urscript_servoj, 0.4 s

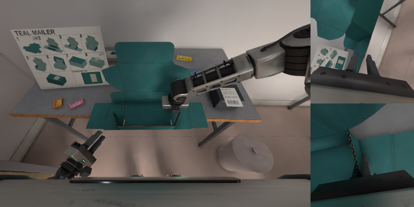R joints 87 22 -126 103 63 -55 93, 411 -84 17, 21 1 -98, 2 -100 0, 2. L joints 19 72 -105 114 -92 -63 62, 271 242 25, 89 -40 -24, -31 -12 -94, 26. Torso joints 458. Base. Head 0 56. Camera 110 0 519, 56 0 -83, 0 -100 0
servoj([1.5271, 0.3795, -2.1936, 1.8002, 1.0937, -0.9574, 1.6296]) # right
rq_move(250) # right
servoj([0.3362, 1.2542, -1.8340, 1.9848, -1.6132, -1.1023, 1.0804]) # left
rq_move(195) # left
set_torso([0.458])
set_base([0.000, 0.000, 0.0000])
set_head([-0.0016, 0.9784])

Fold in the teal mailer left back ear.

servoj([1.5203, 0.3740, -2.1974, 1.7875, 1.0922, -0.9580, 1.6297]) # right
rq_move(255) # right
servoj([0.4232, 1.4396, -1.7973, 2.1738, -1.4610, -0.8027, 1.2161]) # left
rq_move(205) # left
